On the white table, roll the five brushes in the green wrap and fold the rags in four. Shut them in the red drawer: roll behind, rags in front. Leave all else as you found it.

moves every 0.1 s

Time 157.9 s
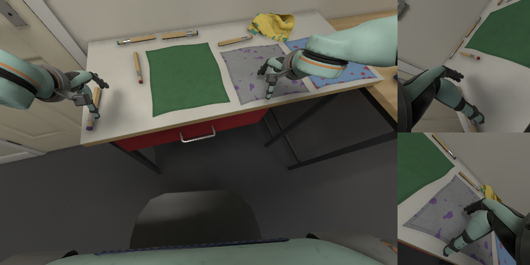C566 R553589335500600499494501600080t513490603i518589604m503589605e599499271 L434582312500600501505501400081t513510603i518411604m503410605e390495246 E497552

R500498499t500501500 L500498499m500501500
R500491499t500505501i500495501m500495500e504501498 L500495499t500495501i500505501m500505500
R501479500e511502492 L501490498e497501497
R501470499t500508501i500490501m500490500e515503489 L501488498t500492501i500509501m500510500e494504495
R500467498t500507500i500494500m500489500e514502488 L500488499t500493500m500511500e494504495
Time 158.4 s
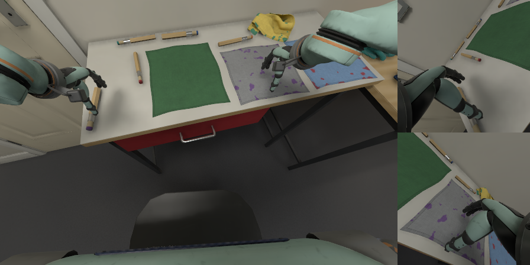C566 R553579335500600499494501600072t513497605i518581606m503582605e603499268 L434578312499600501505501400073t513504605i518419606m503418605e388495244 E497552

R500467499t500511500i500491500m500488500e508499489 L499487499t500489500i500509500m500512500e495503495
R500468500t500511500i500489500m500488500 L500487499t500488500i500511500m500511500e495503496
R499476499t500505500i500497500m500498500 L500491499t500494500i500510500m500505500
Rt501517499i500489499m500494499 L500496499t500495500i500503500m500504500
R500497499t500504500i500498500m500498500 Lt500499500m500501500
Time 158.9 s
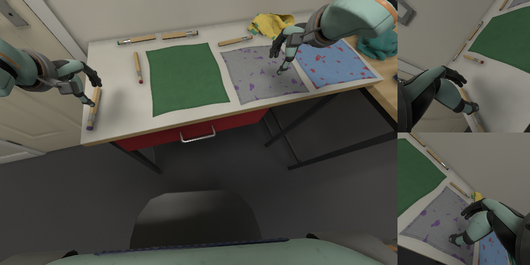C566 R553568335500600499494501600044t513513604i518568605m503570605e606498263 L434574312500600501505501400050t513492605i518430606m504430605e386497242 E497552

Rt500508500i500494500m500495500 Lt500491500i500504500m500504500
Rt499496500i500501500m500499500 Lt500498500i500502500m500501500
Lt500493500i500505500m500503500
Rt500496500m500501500 L500498498t500502500i500500499m500499500
R500497498 L499497498i500499500
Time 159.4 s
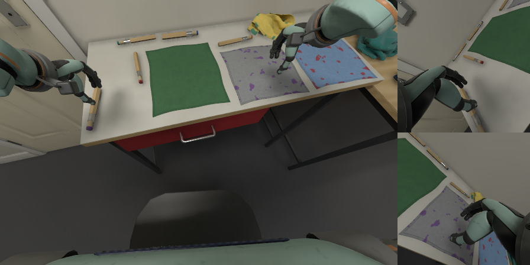C566 R553568335500600499494501600044t513511604i518568605m503568605e606498263 L434574312500600501505501400042t513487605i518433605m504432605e386497242 E497552

L499497498m500499500
Li500499500
hold
hold
B503497505
B512489518
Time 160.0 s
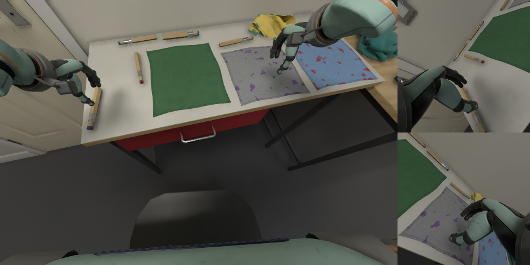C565 R553568335500600499494501600045t513511605i518568605m503568605e607498262 L434574312500600501505501400045t513490605i518432605m504432605e386497243 E497552

B524479534
B532472546
R505503504 B535469550
B533472546
B524479535
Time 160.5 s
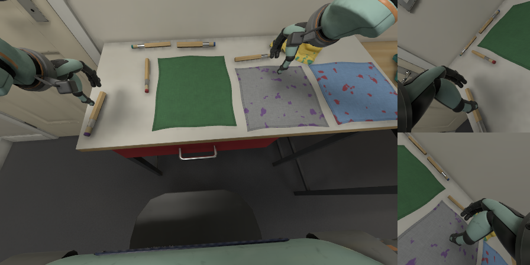C566 R553569335499600499494501600045t513511605i518568605m503568605e604497258 L433574311499600500505500400045t513490605i518432605m504432605e384496240 E497552

L496497494 B512489518
hold
hold
hold
hold
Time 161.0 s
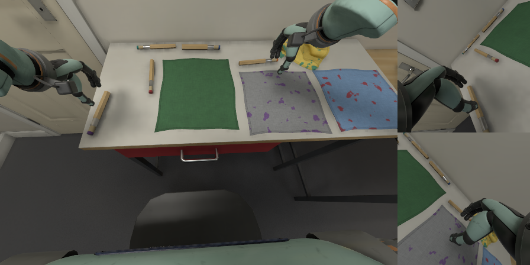C565 R553568335500600499494501600045t513511605i518568605m503568605e607498263 L434574312500600501505501400045t513490605i518432605m504432605e386497242 E497552

hold
hold
hold
hold
hold
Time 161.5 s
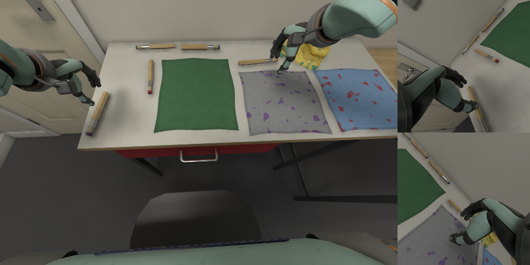C566 R553568335500600499494501600045t513511605i518568605m503568605e606498263 L434574311500600501505501400045t513490605i518432605m504432605e386497242 E497552

hold
L497497501500500501500
L488493502500500503500
L474488503500500505500
L461484503499500506500
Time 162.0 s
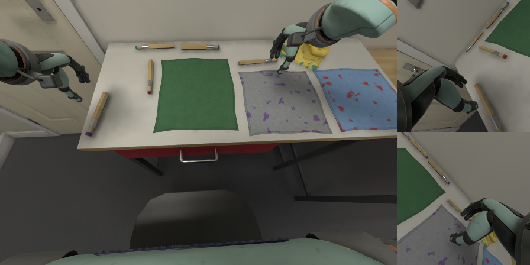C566 R553568335500600499494501600045t513511605i518568605m503568605e606498263 L426571313494600500505501400045t513490605i518432605m504432605e383499238 E497552

L453485500496503507500
L450490495492508507500
L455498490488515505500
L467508487485524501500e476557494
L483516488485535496500e483562506
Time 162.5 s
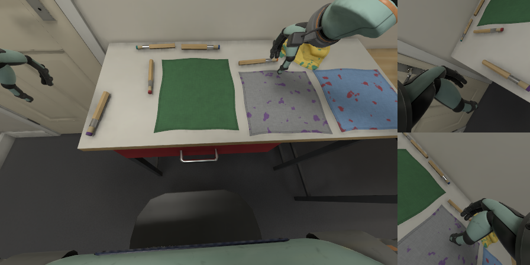C566 R553568335500600499494501600045t513511605i518568605m503568605e606498263 L404570309487598485476482405045t513490605i518432605m504432605e368525230 E497552

L501520491488546493500e491561518
L516521496492553490500e499561528
L528518502498557488500e507556538
L535513506503556488500e514547542
L536509507506549488500
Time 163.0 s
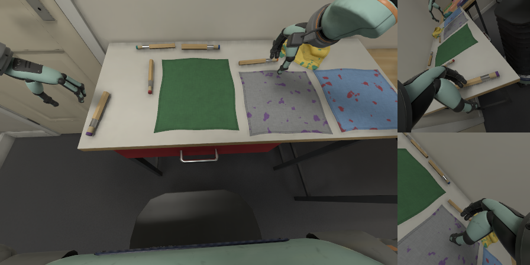C566 R553568335500600499494501600045t513511605i518568605m503568605e606498263 L415580309492599491404490472045t513490605i518432605m504432605e368555245 E497552

L532503507508540489500
L524501505507528492500
L513500502504515496500
L505499500
hold
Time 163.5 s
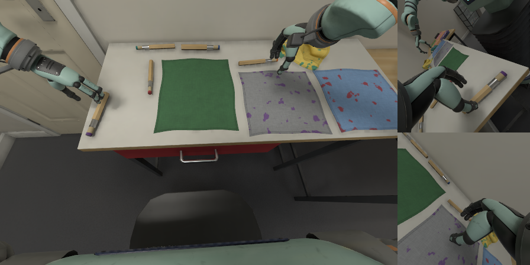C566 R553568335500600499494501600045t513511605i518568605m503568605e606498263 L424582312501600501400501508045t513490605i518432605m504432605e374563255 E497552

hold
L500509498t500499500i500501500m500501500
L501519497500500500500t500495500i500503500m500502500
L501522497t501484498i500510499m500505499
L500521498t500496500i500504500m500504500
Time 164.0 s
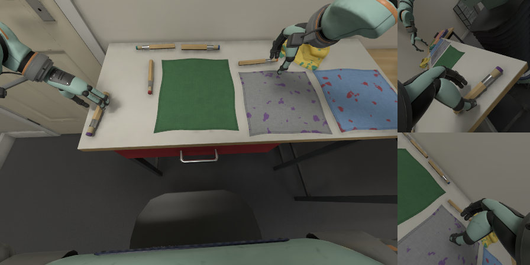C566 R553568335500600499494501600045t513511605i518568605m503568605e606498263 L424590311501600500400501508033t513481604i518438605m504435605e374568253 E497552

L500514498t500489498i500508499m500505499
L500507498t499505501i500498501m500501501
L500504499
L500503499
Lt500503500m500499500
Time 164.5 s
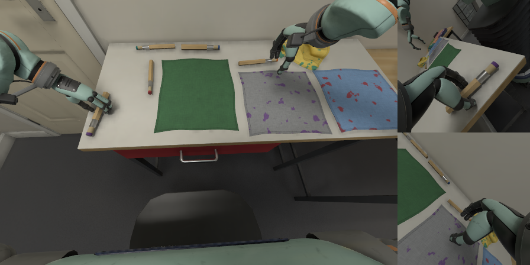C566 R553568335500600499494501600045t513511605i518568605m503568605e606498263 L424594311501600501400501507035t512484605i518437606m504437606e375571252 E497552

L500500499
hold
Li500498500
Lt500497500i500504500m500503500
Lt500495500i500506500m500505500
Lt500495500m500505500
Lt500495500i500507500m500505500
Lt500496500i500507500m500505500
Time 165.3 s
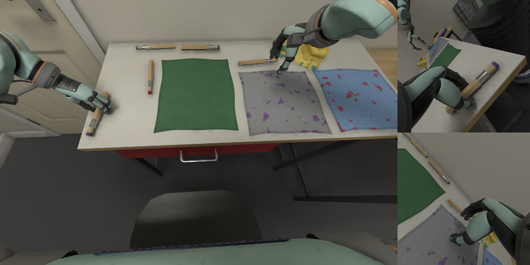C566 R553568335500600499494501600045t513511605i518568605m503568605e606498263 L424594311501600500400501507026t513480605i518441606m504442605e375571252 E497552

Lt500496500i500507499m500505500
Lt500496500i500508499m500505500
Lt500496500i500508499m500505500
L500499499t500501500i500502500m500506500
L500494499t500501500i500499500m500506500
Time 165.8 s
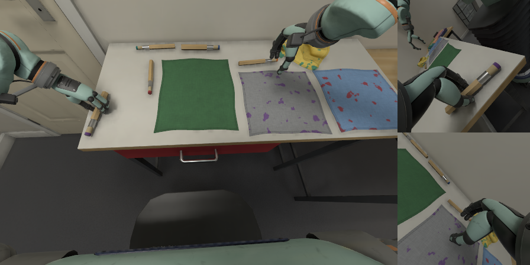C566 R553568335500600499494501600045t513511605i518568605m503568605e606498263 L424594311501600500400501507016t513477605i518449606m504448606e375571252 E497552

L499487499t501492498i500505499m500502499
L500482498t501483495i499510497m500502498
L502483498500499500500t502478492i499513495m500503497
L509486502500493500500t502480493
L516490505500486500500t501490496i500507497m500504498e504504506
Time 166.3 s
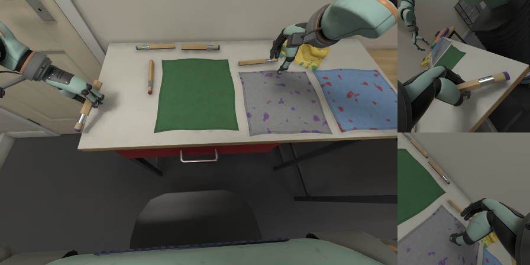C566 R553568335500600499494501600045t513511605i518568605m503568605e606498263 L425587311501600500400501503000t513463601i517456603m504453603e374566253 E497552

L521491505500484499500t501496499i500505498m500502499
L521490505500484499500t501495499i500506498m500502500
L522490505500483500500t501493498i500507498
L523492506501483500500t500504504i500499502m500500503
L523496504501483500500t500503503i500500501m500501502
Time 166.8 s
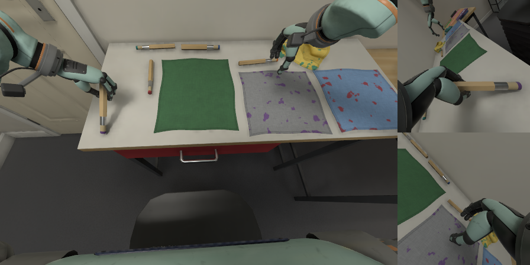C566 R553568335500600499494501600045t513511605i518568605m503568605e606497263 L437583315500600500404501472000t513463602i518456604m504455604e376567257 E497552

L523498503500483500500t500502502i500502501m500502501
L524498502500483499500t500498500m499500500
L525498502501483499500t501492497i499505498m500502499e508504512
L526498503501483500500t502485494i499509495m500504498e510503516
L526498503500483500500t502483492i499511494m501505497e512501518
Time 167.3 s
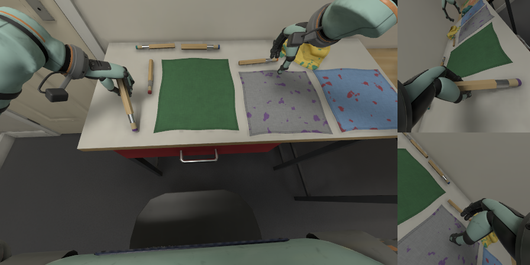C566 R553568335500600499494501600045t513511605i518568605m503568605e606497262 L451582317500600501418500442000t512463603i518457605m503457604e379567263 E497552

L526499503500483500500
L527500502501483500500
L527499501501483499500t503487494
L526498500500483499500i497509496
L525498501500483500500
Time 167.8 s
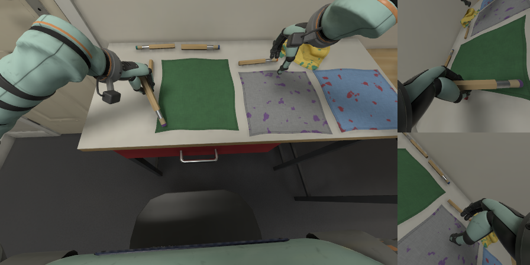C566 R553568335500600499494501600045t513511605i518568605m503568605e606497263 L465583319500600500442500419000t512461602i519458604m504458604e387565275 E497552

L525498502501484500500
L525498503501483499500i499511495
L526498503500483499500
L526498502500483500500
L526499501500483500500
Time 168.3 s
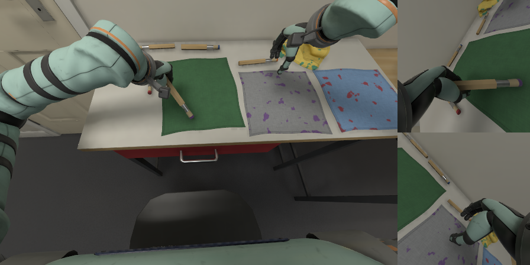C566 R553568335500600499494501600045t513511605i518568605m503568605e606497262 L480583321499600501470500405000t511461602i516456605m504457604e401559288 E497552

L528503501500483499500e535494521
L531506501501483500500e539496519
L531508501501483500500e540493517
L527509500501484500500
L516509499500490499500
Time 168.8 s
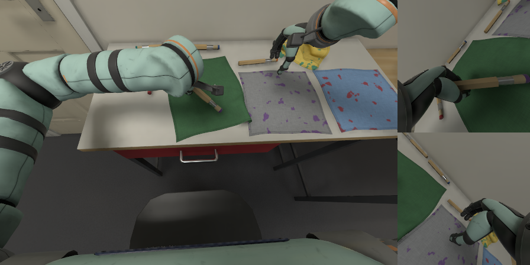C566 R553568335500600499494501600045t513511605i518568605m503568605e606497262 L495587323499600501502501400000t511461602i516456605m504457604e421554298 E497552

L505507499
L499506499
L498506499
L499506499
L500506498
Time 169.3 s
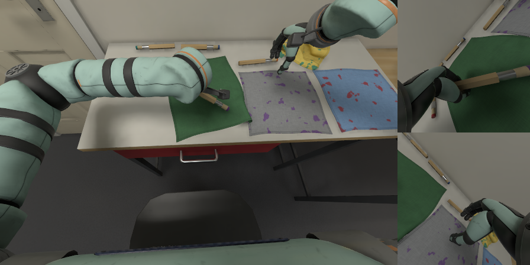C566 R553568335500600499494501600045t513511605i518568605m503568605e606497262 L497592323500600501505501400000t511461602i516456605m504457604e423557298 E497552

L500503498
hold
hold
L499499499
L499500499
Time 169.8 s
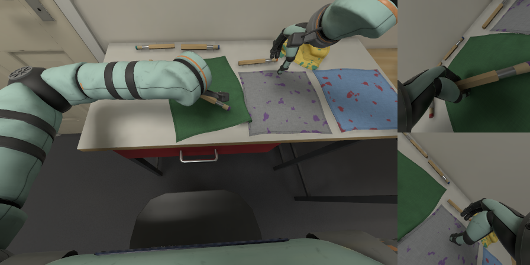C566 R553568335500600499494501600045t513511605i518568605m503568605e606497262 L497593323500600501505501400000t511461602i516456605m504457604e423558298 E497552

L499501499
L499501499
hold
hold
hold
L497499500500502500500
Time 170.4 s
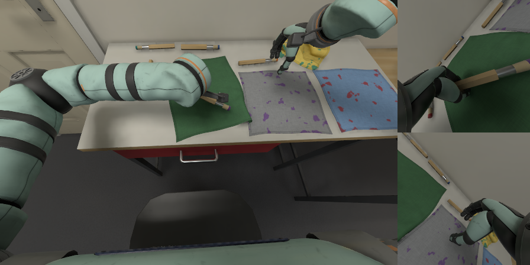C566 R553568335500600499494501600045t513511605i518568605m503568605e606497262 L497594323500600501505501400000t511461602i516456605m504457604e423559298 E497552

L494499500500504500500
L493498500500504500500
L493498501501504500500
L494499501501504500500
L495499500500504500500
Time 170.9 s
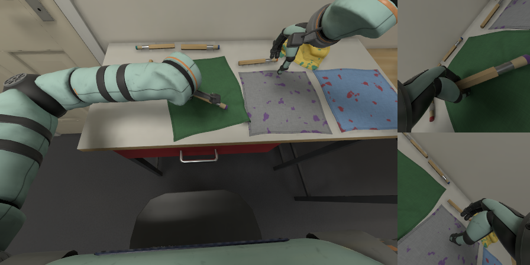C566 R553568335500600499494501600045t513511605i518568605m503568605e606498262 L494594324500600501497501400000t511461602i516456605m504457604e418561296 E497552

L495498500500504500500
L494498501500504500500
L494498501500504500500
L493498501500504500500
L493499501500504500500
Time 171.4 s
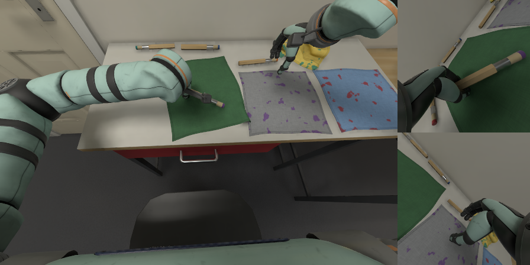C566 R553568335500600499494501600045t513511605i518568605m503568605e606498262 L491594325500600501489501401000t511461602i516456605m504457604e414562294 E497552

L494499501500505500500
L494498501500505500500
L494498501500504500500
L496498500
hold
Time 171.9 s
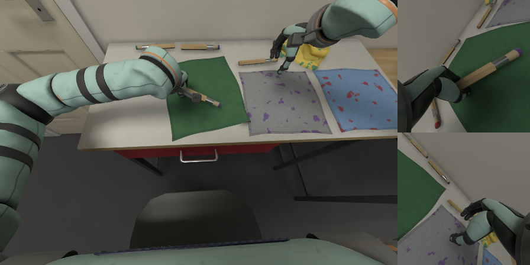C566 R553568335500600499494501600045t513511605i518568605m503568605e606498262 L488594326500600501482501402000t511461602i516456605m504457604e410563292 E497552

hold
hold
L500497499
L499496499
L499496499t503492497i501508496m500502499
Lt502501500i501501499m500498500
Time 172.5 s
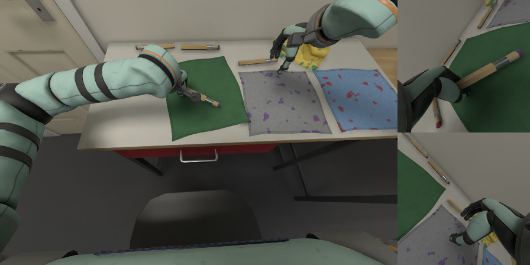C566 R553568335500600499494501600045t513511605i518568605m503568605e606497262 L488593326500600501482501402000t511461602i517457605m504457604e410562292 E497552

Lt501507502i501496500m500495501
Lt501507502i500496501
hold
Lt500505501i500496501m500496501
Lt500504500
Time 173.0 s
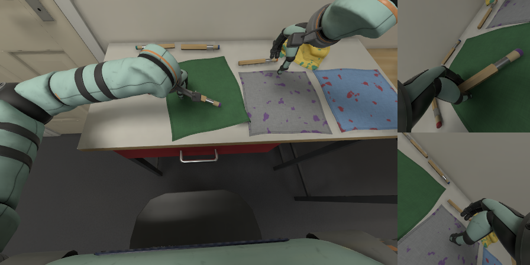C566 R553568335500600499494501600045t513511605i518568605m503568605e606497262 L488593326500600501482501402004t513469604i518452606m504452605e410562292 E497552

Li500498500
hold
Lt500502500i500498500m500498500
Lt500502500
hold
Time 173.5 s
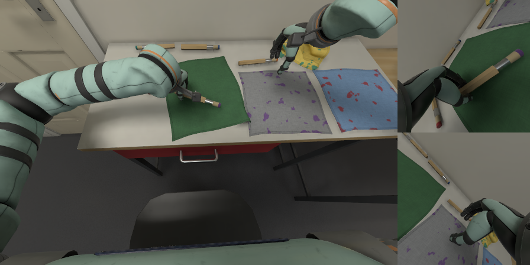C566 R553568335500600499494501600045t513511605i518568605m503568605e606497262 L488593326500600501482501402011t512472604i518449606m504448606e410562292 E497552

hold
Lt500502500i500498499m500498499
Lt500503500i500497499
Lm500498500
hold
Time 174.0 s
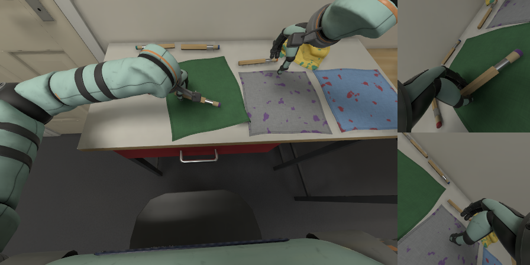C566 R553568335500600499494501600045t513511605i518568605m503568605e606497262 L488593326500600501482501402017t512476604i518446605m504446605e410562292 E497552

Lt501503500i500497500m500497500
Lt501504500i500496500m500496500
hold
Lt500502500
Lt500503500i500498500m500497500
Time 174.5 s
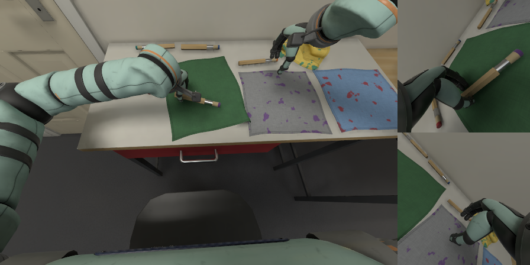C566 R553568335500600499494501600045t513511605i518568605m503568605e606497262 L488593326500600501482501402025t513480604i518441605m504442605e410562292 E497552

Lt500504500i500496500m500496500
hold
hold
Lt500503500i500498500m500497500
Lt500504500i500496500m500496500
hold
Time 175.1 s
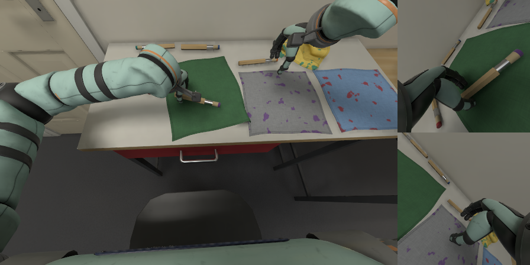C566 R553568335500600499494501600045t513511605i518568605m503568605e606497262 L488593326500600501482501402036t513485604i518437605m504436605e410562292 E497552

hold
hold
hold
L499491498
L499484498
L500481499
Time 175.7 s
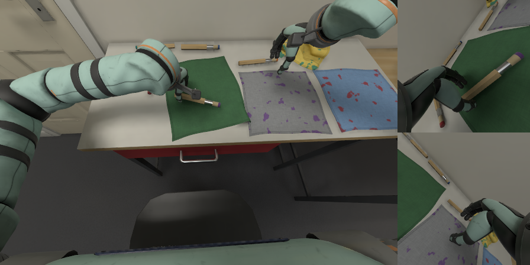C566 R553568335500600499494501600045t513511605i518568605m503568605e606497262 L488590326500600501482501402040t513487604i518434605m504434605e410560293 E497552

L501482498t500497500i500502500m500503500
L503489489500496500500t500496500i500501500m500501500e506493504
L506495480500492500500t501491499i500504500m500502499
L507498476500490500500t500496500i500504500m500504500
L507499475500490500500t500496500m500505500
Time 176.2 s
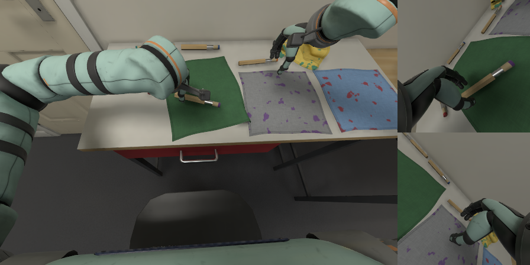C566 R553568335500600499494501600045t513511605i518568605m503568605e606497262 L490585319500600501492501400031t513480604i518437605m504437605e414553296 E497552

L506499475500490500500t499498501i500504501
L506499477499491500500t500497500m500505500
L505503482499494500500i500504500
L504508486t500497499m500501500
L504510486t501491498i500506498m500502499
